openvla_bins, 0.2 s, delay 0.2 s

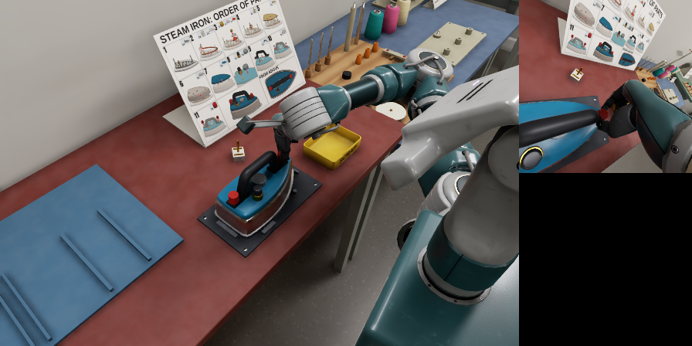R 51 -44 872, 2 67 74, -15 -73 67, 8, tips 15 30 124, 16 61 126, 6 44 64, -10 41 57, -21 40 52. Base. Camera 707, 0 -69 -72

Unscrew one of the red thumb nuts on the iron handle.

128 128 128 128 120 119 0 128 128 128 128 128 128 128 128 128 128 128 128 128 128 128 128 128 128
